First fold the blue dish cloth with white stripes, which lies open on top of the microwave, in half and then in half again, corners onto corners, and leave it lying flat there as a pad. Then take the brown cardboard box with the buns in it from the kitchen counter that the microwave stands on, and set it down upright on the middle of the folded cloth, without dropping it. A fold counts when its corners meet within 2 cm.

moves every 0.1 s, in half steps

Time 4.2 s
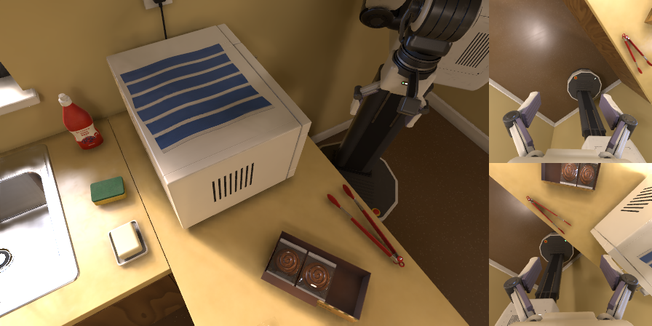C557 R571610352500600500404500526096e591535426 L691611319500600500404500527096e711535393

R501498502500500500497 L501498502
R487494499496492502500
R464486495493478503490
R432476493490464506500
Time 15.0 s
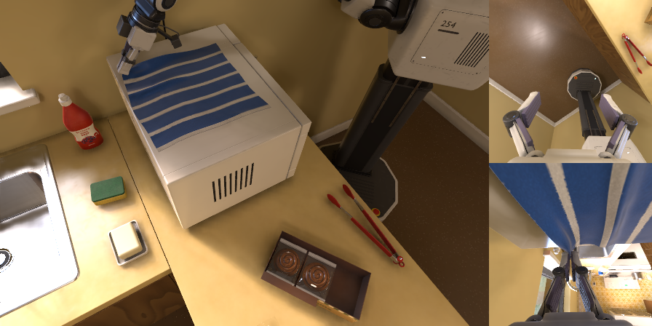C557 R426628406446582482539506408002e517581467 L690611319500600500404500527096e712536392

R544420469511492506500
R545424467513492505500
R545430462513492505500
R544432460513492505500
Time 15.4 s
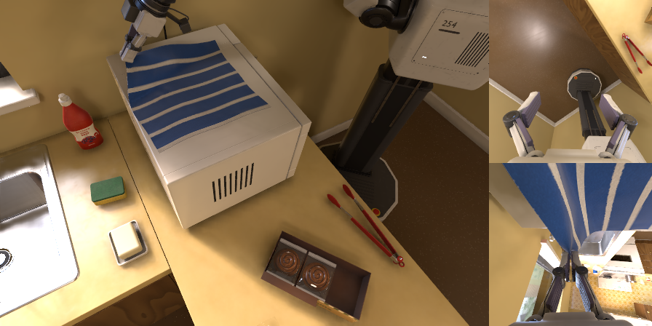C557 R435613398443581486543516411002e522571463 L691611319500600500404500527096e711535392

R548434459513492505500
R552438459512492504500
R556444458512492504500
R554452458515492505500
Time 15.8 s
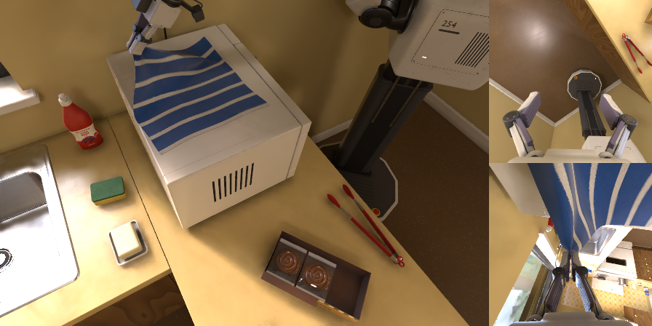C557 R445601389440580491548526416002e529562455 L691611319500600500404500527096e711535393

R544466465512492504500
R531480475508494503500
R517490489505498502500
R508496499
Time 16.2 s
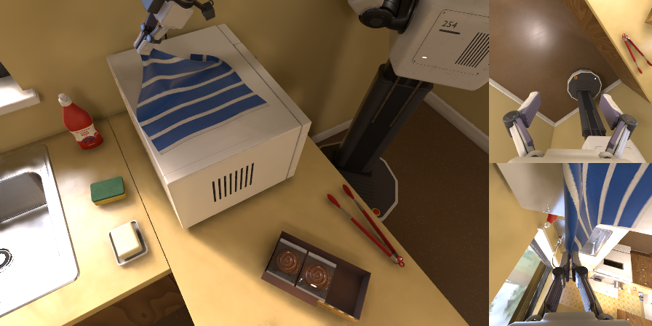C557 R450597384439579494549532419002e534558450 L691611319500600500404500527096e711535393

hold
hold
hold
hold
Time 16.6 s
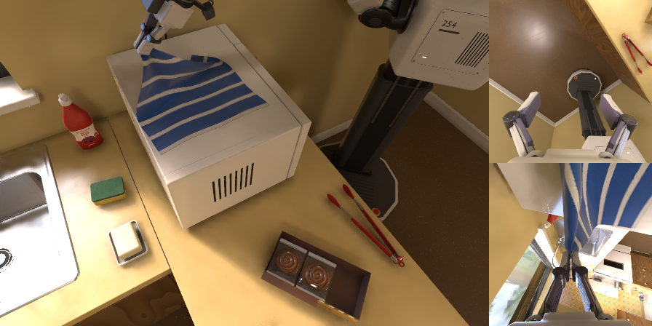C557 R450597384439579494549532419002e534558450 L691611319500600500404500527096e711535393

hold
hold
R508506482505494502500
R512514456510490504500
